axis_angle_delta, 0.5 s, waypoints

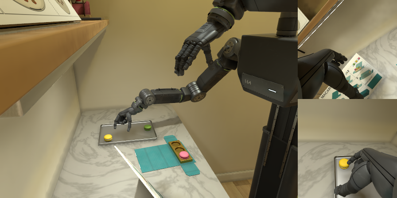R 611 -331 894, 36 41 -84, 76 -65 1, 41, tips 12 2 105, 12 76 105, 5 36 62, -8 34 55, -19 34 49. L 485 107 1281, 0 0 -100, -100 0 0, 81, tips 13 10 103, 18 -89 104, 3 -90 105, -11 -90 102, -24 -88 86. Base. Camera 768 563 1408, -30 -88 -37, -94 33 -2

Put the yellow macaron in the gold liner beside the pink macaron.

right position: 4.2 -4.5 0.0; rotation: 0.15 -0.09 -0.98 9.9; gripper: 4.1; thumb: 0.0 0.0 0.0; index: 0.0 0.0 0.0; middle: 0.0 0.0 0.0; ring: 0.0 0.0 0.0; little: 0.1 0.0 -0.1
left position: 0.0 0.0 0.0; rotation: 0.31 0.94 -0.14 0.1
